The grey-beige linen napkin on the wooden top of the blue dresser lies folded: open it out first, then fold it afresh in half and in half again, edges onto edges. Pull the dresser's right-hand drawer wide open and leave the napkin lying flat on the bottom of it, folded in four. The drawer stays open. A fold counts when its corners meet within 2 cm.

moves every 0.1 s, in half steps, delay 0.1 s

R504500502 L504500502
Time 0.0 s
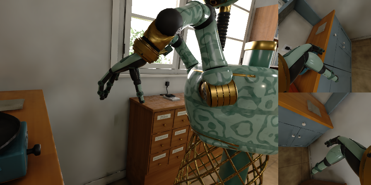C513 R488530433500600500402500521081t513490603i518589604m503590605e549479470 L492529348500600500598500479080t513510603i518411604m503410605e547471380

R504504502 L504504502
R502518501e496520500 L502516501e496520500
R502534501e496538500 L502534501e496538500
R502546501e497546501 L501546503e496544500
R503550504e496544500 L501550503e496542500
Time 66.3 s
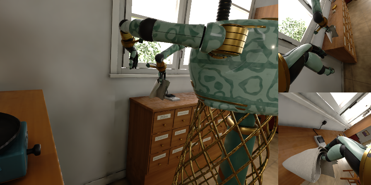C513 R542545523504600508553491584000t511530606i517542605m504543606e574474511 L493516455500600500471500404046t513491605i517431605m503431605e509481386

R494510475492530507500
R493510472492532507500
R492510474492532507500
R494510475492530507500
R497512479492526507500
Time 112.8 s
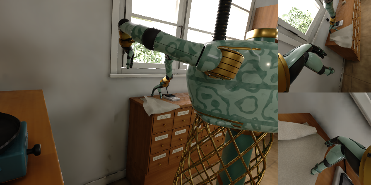C513 R541579556501600499436501577081t513489603i518589604m504590605e550496503 L489516454500600499488499401046t513491605i517431605m503431605e512488388

R502506496
hold
hold
hold
hold
R503502495
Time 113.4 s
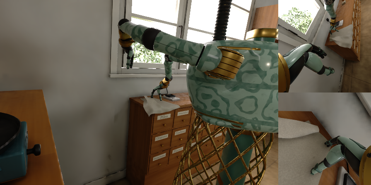C513 R540581556502600499436502577081t513489603i518589604m504590605e550498503 L489516455500600499488499401046t513491605i517431605m503431605e512488388

hold
R502502496
Rm500498500
R502504496
R506504501500502500500
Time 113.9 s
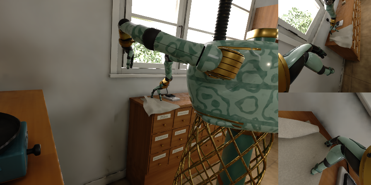C513 R540582556502600499436501577081t513489603i518589604m504590605e550498503 L489516454500600500488500401046t513491605i517431605m503431605e512488388

R513504510500506500500m499499501
R517504517498510499500m499499501
R518504517498510499500
R518504519498510499500
R518504519498510499500
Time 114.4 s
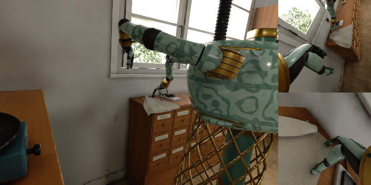C513 R543582560501600500441501581081t513489603i518589604m504590605e552500505 L489516454500600500488500401046t513491605i517431605m503431605e512488388

R518504519498510499500m498498501
R518504519498510499500
R518506517498510499500
R518504517498510499500
R516504512498508499500
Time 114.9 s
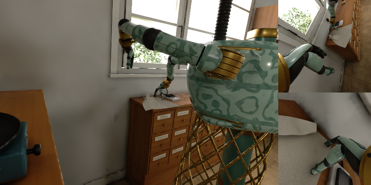C513 R547582567500600499448501585081t513489603i518589604m504590605e556503507 L489516454500600500488500401046t513491605i517431605m503431605e512488389

R509504504m498499501
hold
hold
R502470496499498497500
R501442494500494496500m499499501
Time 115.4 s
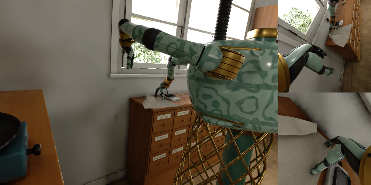C513 R548581568501600500450501586081t513489603i518589604m502589606e557504508 L489516454500600499488500401046t513491605i517431605m503431605e512488389

R497444488505484494500m501500500
R492456483510476489500
R485464480510472487500m502501499
R482472478510472487500
R482484481510472489500
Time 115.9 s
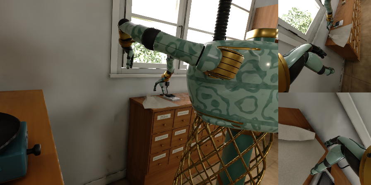C513 R545568566509599507434500575081t513489603i518589604m503589605e553493504 L489516454500600500488500401046t513491605i517431605m503431605e512488388

R483492483511472490500
R483496483515472492500
R482498483516472494500
R481500484514472493500
R481500484514472493500
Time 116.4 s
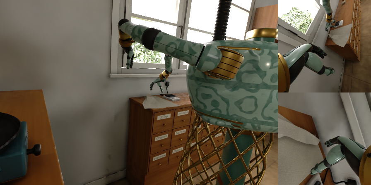C513 R540567563513596524416498554081t513489603i518589604m504590605e549490501 L489516455500600499488499401046t513491605i517431605m503431605e512488388

R478502485516474494500
R477502487516474494500
R477500487517472492500
R475500486517472492500
R475502486514474493500
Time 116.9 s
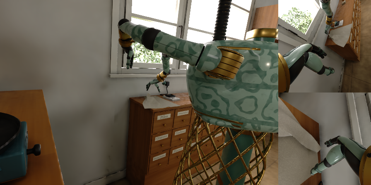C513 R533567561511590542405498530081t513489603i518589604m504590605e544492498 L489516455500600499488499401046t513491605i517431605m503431605e512488388

R476502489513476495500
R478500490513478495500
R484500492511482496500
R492500494505490498500
hold
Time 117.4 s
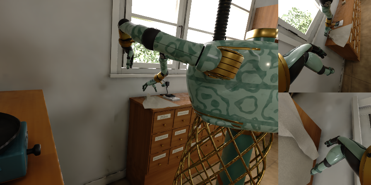C513 R526567560506584553401501510081t513489603i518589604m504590605e541494495 L489516455500600499488499401046t513491605i517431605m503431605e512488388

hold
R502498496
R501502498t500509501i500496501m500495500
R503516504502498501500t500510501
R504530511i500494501m500494500
R505532513t499507500i500494500m500494500
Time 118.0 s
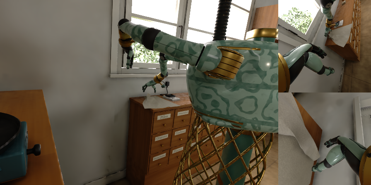C513 R526570561505584554400500509076t513497604i518585605m504586605e541496496 L489516454500600500488500401046t513491605i517431605m503431605e512488388

R504528511t499507500m500494500
R504522506t500507500i500496500m500494500
R503516504t500507500i500495500m500495500
R503508499t500507500i500495500m500495500
Rt500507500i500495500m500495500
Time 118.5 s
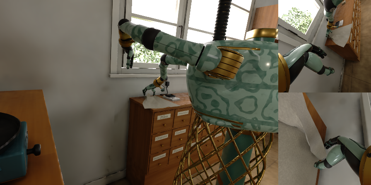C513 R527577564505584554400500509059t513506604i518577605m504577605e544504499 L489516455500600499488499401046t513491605i517431605m503431605e512488388

R502498496i500495500m500495500
Rt500505500i500495500m500495500
Ri500495500m500495500
Rt500503500i500495500m500495500
Rt500503500i500495500m500495500
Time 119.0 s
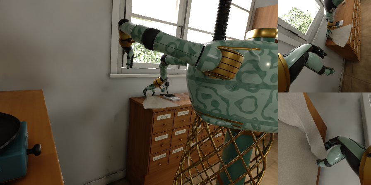C513 R527577564505584554400500509044t513513604i518570605m504570605e544504499 L489516455500600499488499401046t513491605i517431605m503431605e512488388

Rt500503500i500495500m500495500
Rt500503500i500495500m500495500
Rt500503500i500495500m500495500
Rt500503500i500495500m499495500
Rt500503500i500495500m499495500
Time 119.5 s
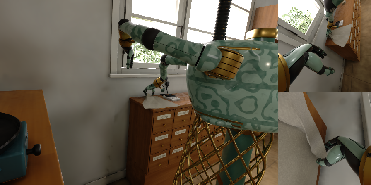C513 R527577564505584554400500509033t513517604i518563605m504563605e544504499 L489516455500600499488499401046t513491605i517431605m503431605e512488388

Rt500503500i500495500m500495500
Rt500503500i500495500m500495500
Rt500503500i500495500m500495500
Rt500503500i500495500m500495500
Rt500503500i500495500m500495500
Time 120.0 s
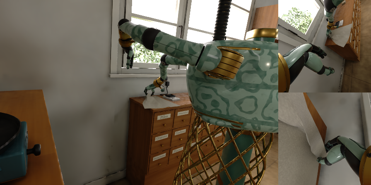C513 R527577564505584554400500509022t513521604i518555605m503555605e544504499 L489516455500600499488499401046t513491605i517431605m503431605e512488388

Rt500504500i500495500m500495500
Rt500504500i500495500m500495500
Rt500504500i500494500m500495500
Rt500504500i500494500m500495500
Rt500504500i500494500m500495500
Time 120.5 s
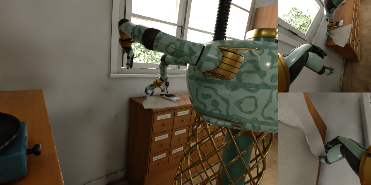C513 R527577564505584554400500509009t513526604i518548606m503548605e544504499 L489516455500600499488499401046t513491605i517431605m503431605e512488388

Rt500504500i500494499m500495500
Rt500504500i500494499m500495500
Rt500504500i500494498m500495500
Rt500505500m500494500
Rt500506500
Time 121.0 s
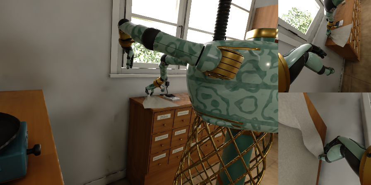C513 R527577564505584554400500509000t513529605i518541605m503542606e544504499 L489516455500600499488499401046t513491605i517431605m503431605e512488388

Rt500505498i499498499m500497498
Rt501511497i498494498m501495497
Rt501515495i498491496m501494496
Ri499490496
hold
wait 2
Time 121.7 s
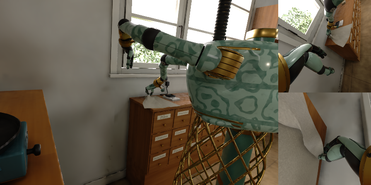C513 R527577564505584554400500509000t513530605i519541605m503541606e544504499 L489516455500600499488499401046t513491605i517431605m503431605e512488388

Rt501515495m501493497
hold
R501490498
R496466500
R488446503502498501500t501516495
R478442499502494501500
R468448494500490500500
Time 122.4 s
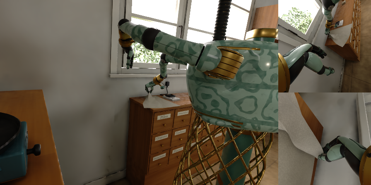C513 R525570565505584554400500508000t513529605i519540605m504541607e543499498 L489516455500600499488499401046t513491605i517431605m503431605e512488388

R457462484500488500500
R449480476499486502500m500492496
R447498471499484502500
R448510469502484501500
R448520469502486501500
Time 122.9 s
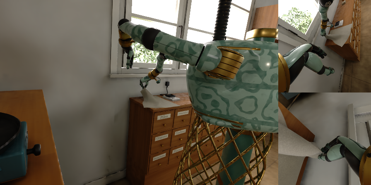C513 R512563561498584554400500496000t513529606i519541605m502541607e540495495 L489516455500600499488499401046t513491605i517431605m503431605e512488388

R453526469500486500500
R460534472500488500500
R469538477499490502500
R478536481499490502500
R487528485500492500500
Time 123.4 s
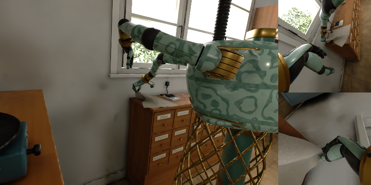C513 R498571555491584554401500484000t513529606i519541605m502541607e538503493 L489516455500600499488499401046t513491605i517431605m503431605e512488388

R496514489
hold
hold
hold
hold
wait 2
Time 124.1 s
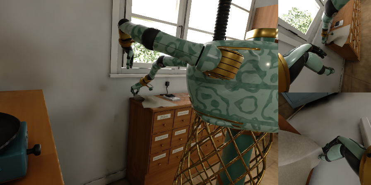C513 R496575553489584553402500481000t513529606i519541605m502541607e538507493 L489516455500600499488499401046t513491605i517431605m503431605e512488388

R505496494
hold
hold
R495474487
R486454478
R478464467498496499500
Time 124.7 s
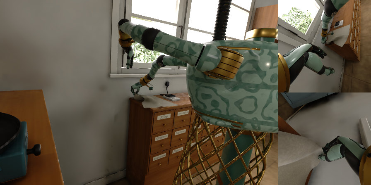C513 R496573552489584553402500481000t513529606i519541605m502541607e537505492 L489516455500600499488499401046t513491605i517431605m503431605e512488388

R472484460496490498500
R471504458494484499500
R473518459492482498500
R480534467
R490542475
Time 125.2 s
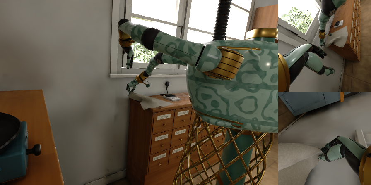C513 R487570543485586548405500470000t513529606i519541605m502541607e534503489 L489516454500600499488499401046t513491605i517431605m503431605e512488388

R495540482
R501534487
R504520491
hold
hold
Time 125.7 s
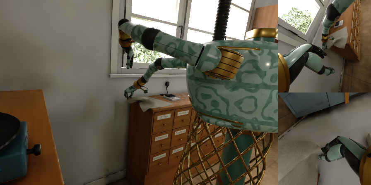C513 R485581540485587548405500470000t513529606i519541605m502541607e535511488 L489516455500600499488499401046t513491605i517431605m503431605e512488388

hold
R508504497t500512496i498496498m501498498
R511510501t499491501i500516503m499518502
R510508498t500468500i500538502m500540501
Rt500460498i501542500m499543499
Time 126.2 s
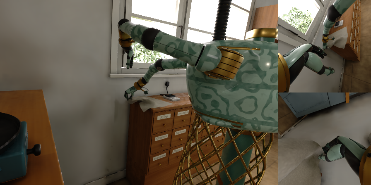C513 R486582540485587548405500470007t512528606i519547607m502548608e535512489 L489516455500600499488499401046t513491605i517431605m503431605e512488388

R503492493i498534497m502530498
R502480492i498518496m502517496
R508448493t500488497m502508498
R515418492t500495499
R522428490494510499500i500502499
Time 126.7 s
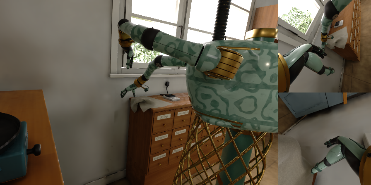C513 R486575540485586548405500470081t513490603i518587605m503589605e534507488 L489516455500600499488499401046t513491605i517431605m503431605e512488388

R528452493489522499500
R535466501487528500500
R544472505485528500500
R553478509483528499500
R560480513486530498500
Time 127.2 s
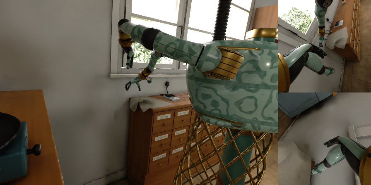C513 R495563540494592539400498491081t513489603i518586605m503590605e533492485 L489516455500600499488499401046t513491605i517431605m503431605e512488388

R563484512486530498500
R561488511485530500500e509490509
R560492513485530500500
R558496512484528501500
R562502514485528504500
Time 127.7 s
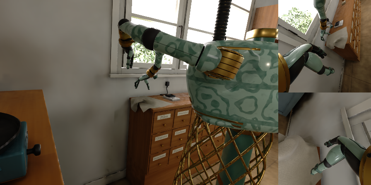C513 R512560544504597525402499520081t513489603i518586605m503590605e537485487 L489516454500600500488500401046t513491605i517431605m503431605e512488388

R566504515487530505500
R566508515486530507500
R566510515486528507500
R562514514486528507500
R559518515486528507500
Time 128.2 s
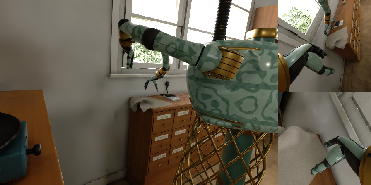C513 R529562549503599510412498547081t513489603i518586605m503590605e544484494 L489516455500600499488499401046t513491605i517431605m503431605e512488388

R553522514487528505500
R546530510488528503500
R539546507493524501500
R529558505498518499500
R517538501499510497500
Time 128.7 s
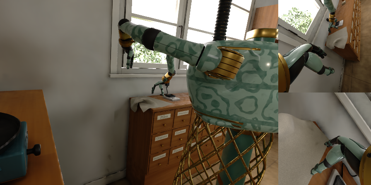C513 R542573552500600499426501567081t513489603i518586605m503590605e550489502 L489516455500600500488500401046t513491605i517431605m503431605e512488388

hold
hold
R500498496
hold
hold
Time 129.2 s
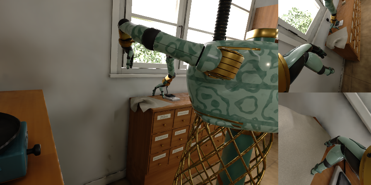C513 R543576553501600499428502569081t513489603i518586605m503590605e551493503 L489516454500600500488500401046t513491605i517431605m503431605e512488388

hold
hold
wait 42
R493468472497504496500
R487440448494508493500
R483444428493508492500
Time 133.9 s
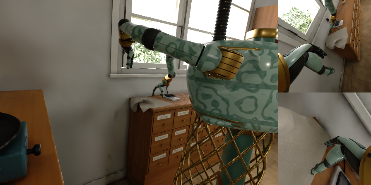C513 R542573551502600498429503570081t513489603i518588605m503590605e549490501 L489516455500600499488499401046t513491605i517431605m503431605e512488388

R480464416491508491500
R482480412491506491500
R482490410490506493500
R479494408490506493500e472482438
R475500411492506494500e471488435
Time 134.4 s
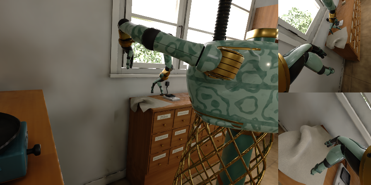C513 R537564529509599490435513575081t513489603i518588605m503590605e540476484 L489516454500600499488499401046t513491605i517431605m503431605e512488388

R468514423494504495500e474502448
R462532440493502497500e473520463
R470552460495502497500
R482562478
R492552489
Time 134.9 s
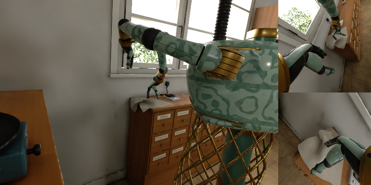C513 R528570511513598485439520576081t513489603i518588605m503590605e532479471 L489516454500600499488499401046t513491605i517431605m503431605e512488388

R500534496
R502516496
hold
hold
hold
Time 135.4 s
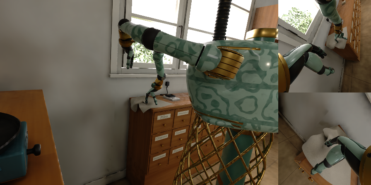C513 R526579510513598484439521576081t513489603i518588605m503590605e529487471 L489516455500600499488499401046t513491605i517431605m503431605e512488388

hold
hold
R503500499
R500502500
hold
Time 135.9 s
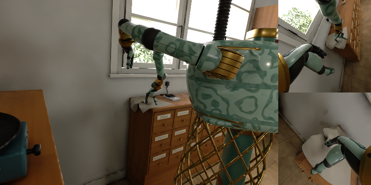C513 R526579510513598484439521576081t513489603i518588605m503590605e529487471 L489516455500600499488499401046t513491605i517431605m503431605e512488388

R504500497
hold
hold
hold
hold
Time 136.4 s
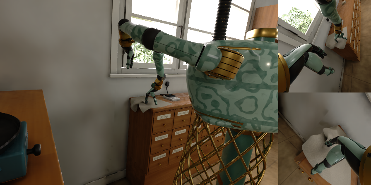C513 R526579510513598484439521576081t513489603i518588605m503590605e529487471 L489516455500600499488499401046t513491605i517431605m503431605e512488388

R502502496
R502504496
R504504497
R505506494
R510504487498496499500
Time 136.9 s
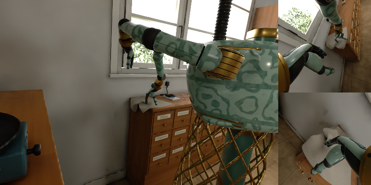C513 R526579510513598484439520576081t513489603i518588605m503590605e528488471 L489516454500600500488500401046t513491605i517431605m503431605e512488388

R516504479498494499500
R520504476498492499500
R521502474498492499500m500497501
R519500474498494499500m500496501
R518500475498494499500
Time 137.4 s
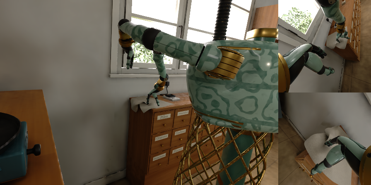C513 R530579506513598486434519573081t513489603i518588605m503592605e527489468 L489516454500600499488499401046t513491605i517431605m503431605e512488388

R518502475498492499500m500497501
R516500479498494499500
R510500487m501498501
R505502494
hold
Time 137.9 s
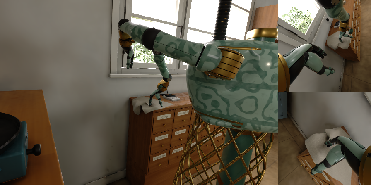C513 R533579501514598486431520570081t513489603i518588605m503589605e527490465 L489516454500600499488499401046t513491605i517431605m503431605e512488388

hold
hold
hold
hold
hold
Rm500499500
hold
hold
hold
hold
hold
hold
hold
Rm500499501
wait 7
Rm501500500
hold
hold
hold
hold
hold
hold
Rm500499500
hold
hold
hold
hold
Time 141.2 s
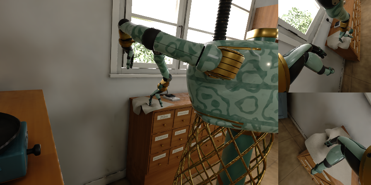C513 R533579501514598486431520570081t513489603i518588605m503590605e527490465 L489516454500600499488499401046t513491605i517431605m503431605e512488388

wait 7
Rm500500501
hold
hold
hold
hold
hold
hold
Rm500500499
hold
hold
hold
hold
Rm500500501
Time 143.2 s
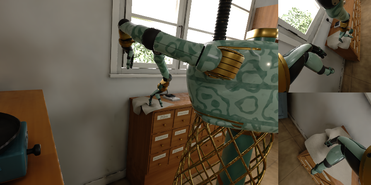C513 R533579501514598486431520570081t513489603i518588605m503590605e527490465 L489516454500600499488499401046t513491605i517431605m503431605e512488388

hold
hold
hold
hold
hold
